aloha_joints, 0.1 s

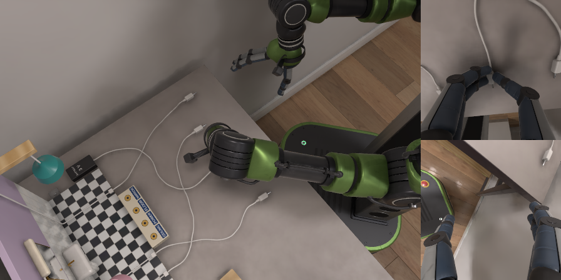R joints -23 -15 118 19 -110 30, 375 -60 797, 43 18 -88, 90 -14 41, 126, tips 0 -75 146, 12 74 147, -12 74 147. L joints 6 -9 113 35 -89 119, 425 199 803, -5 1 -100, 50 -86 -4, 2, tips 0 11 144, 12 -7 146, -12 -10 147. Torso joints 615. Camera 379 499 1684, 9 -37 -92, -98 -20 -2
[0.113, -0.151, 1.973, 0.613, -1.552, 2.075, 0.02, 0.000, 0.011, 0.144, 0.012, -0.007, 0.146, -0.012, -0.010, 0.147, -0.403, -0.258, 2.053, 0.329, -1.921, 0.521, 1.00, 0.000, -0.075, 0.146, 0.012, 0.074, 0.147, -0.012, 0.074, 0.147, 0.615]

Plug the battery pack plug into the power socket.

[0.110, -0.143, 2.004, 0.612, -1.584, 2.101, 0.00, 0.000, 0.000, 0.141, 0.012, 0.001, 0.143, -0.012, 0.001, 0.143, -0.403, -0.258, 2.053, 0.329, -1.921, 0.521, 1.00, 0.000, -0.075, 0.146, 0.012, 0.074, 0.147, -0.012, 0.074, 0.147, 0.615]
